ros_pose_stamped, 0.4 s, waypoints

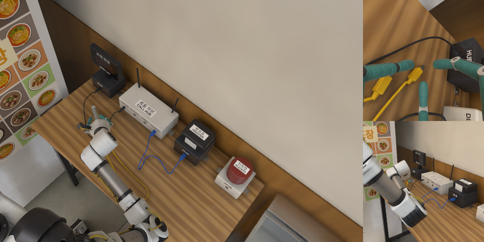R 560 197 48, 51 63 -59, 86 -32 40, 35, tips 0 -23 199, 21 12 199, -21 12 200. Base. Camera 20 -405 1335, 48 17 -86, 49 -86 10
pose: {position: {x: 0.5599, y: 0.1974, z: 0.0476}, orientation: {x: -0.678, y: -0.578, z: -0.446, w: 0.083}}
gripper: {position: 0.0346}
thumb: {thumb_x: 0.0000, thumb_y: -0.0232, thumb_z: 0.1994}
index: {index_x: 0.0205, index_y: 0.0120, index_z: 0.1991}
middle: {middle_x: -0.0209, middle_y: 0.0119, middle_z: 0.1996}
base: {forward: 0.0000, left: 0.0000, turn_left: 0.000}

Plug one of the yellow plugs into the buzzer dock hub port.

pose: {position: {x: 0.5717, y: 0.2000, z: 0.0225}, orientation: {x: -0.716, y: -0.531, z: -0.450, w: 0.054}}
gripper: {position: 0.0173}
thumb: {thumb_x: 0.0000, thumb_y: -0.0132, thumb_z: 0.1971}
index: {index_x: 0.0105, index_y: 0.0056, index_z: 0.1959}
middle: {middle_x: -0.0090, middle_y: 0.0052, middle_z: 0.1961}
base: {forward: 0.0000, left: -0.0006, turn_left: 0.000}
